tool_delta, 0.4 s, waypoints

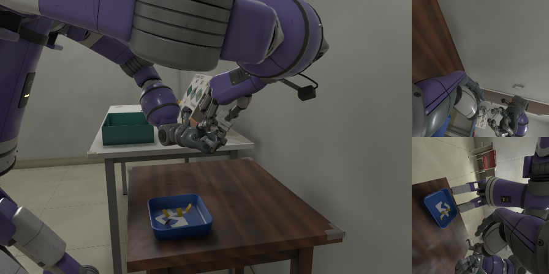R 33 114 664, -16 69 71, -97 2 -23, 13, tips 15 34 124, 24 62 125, 6 62 125, -10 43 56. L 18 159 784, 14 -51 -85, -85 -50 17, 11, tips 14 -34 124, 24 -60 125, 6 -60 125, -10 -40 66. Base. Camera 331, 0 23 97, 100 0 0

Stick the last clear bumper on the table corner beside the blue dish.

R543546496497515481487t500509498i499494499m500495498r500500500 L503511474499460532499t500499500i500500500m500500500r500500499 B500500500
